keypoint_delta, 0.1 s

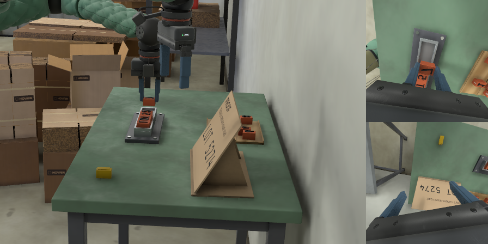R -8 346 1368, 0 100 0, -39 0 92, 110. L -85 535 1835, 1 100 0, 100 -1 -6, 36. Camera 625, 1 32 95, 100 -4 0

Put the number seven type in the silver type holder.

R501501499 L496507503489501501509500498
